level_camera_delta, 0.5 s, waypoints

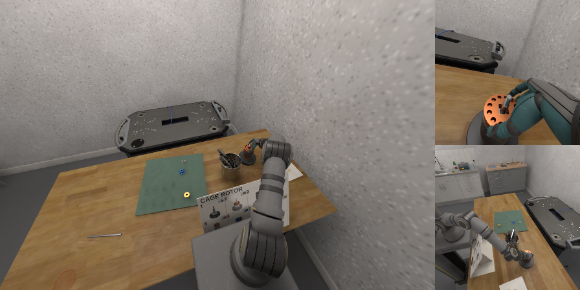R 211 698 670, -46 89 7, 14 0 99, 43, tips 14 3 105, 12 79 106, 6 38 52. Base. Camera 816, 0 71 71, 100 0 0

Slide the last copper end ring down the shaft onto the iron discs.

R500510500500500500485t502526498i501476499m500500500
